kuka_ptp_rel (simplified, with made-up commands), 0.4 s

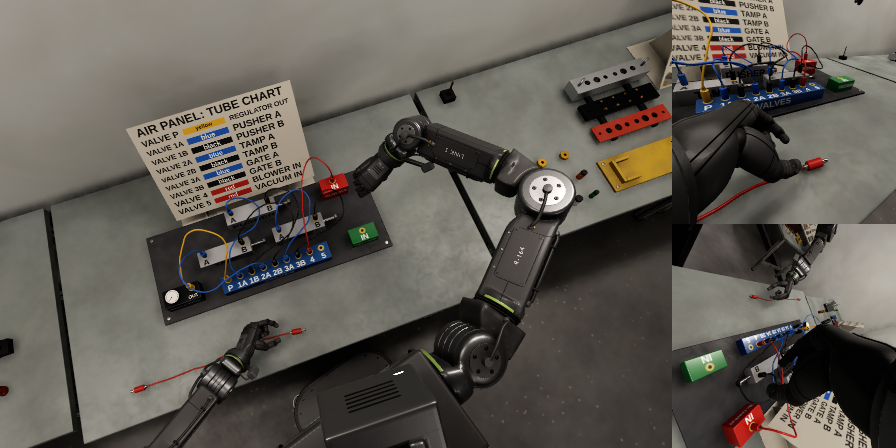R joints 111 68 -123 92 -43 63 80, 491 -313 252, 23 5 -97, -20 98 0, 15, tips 12 20 104, 13 59 106, 5 37 62, -8 34 55, -18 33 50. L joints 40 58 -89 115 36 -9 67, 353 66 62, -25 -66 -71, -92 39 -3, 14, tips 13 -21 104, 13 -58 105, 5 -37 62, -8 -34 56, -18 -33 50. Torso joints 848. Base. Camera 157 -1 1220, 29 -19 -94, -56 -83 -1

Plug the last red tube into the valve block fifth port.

R: GRIP(14.6)
L: PTP_REL {A1 0.21, A2 0.03, A3 -0.22, A4 -0.14, A5 0.19, A6 0.19, A7 -0.11}
